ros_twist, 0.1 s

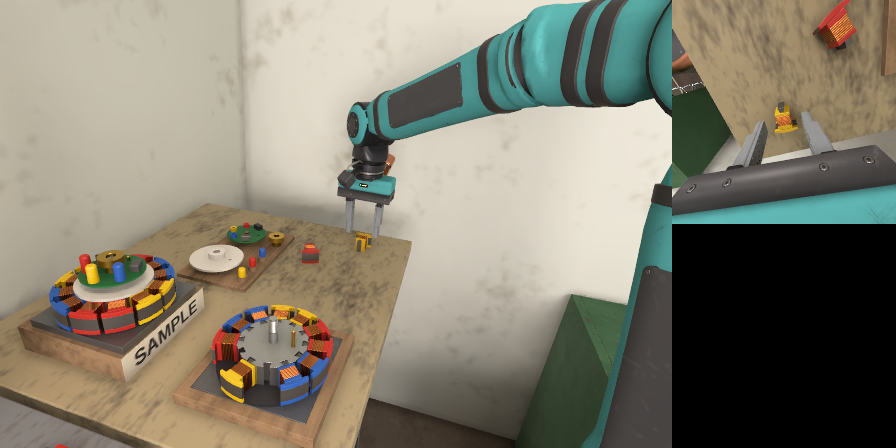R 576 -315 50, 0 0 -100, 97 23 0, 48. Base. Camera 215 364 408, 49 -77 -42, -83 -56 6

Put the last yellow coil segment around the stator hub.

twist: {linear: {x: -0.003, y: 0.001, z: -0.030}, angular: {x: 0.00, y: 0.00, z: 0.00}}
gripper: {position: 0.048}
cmd_vel: {linear: {x: 0.000, y: 0.000}, angular: {z: 0.00}}
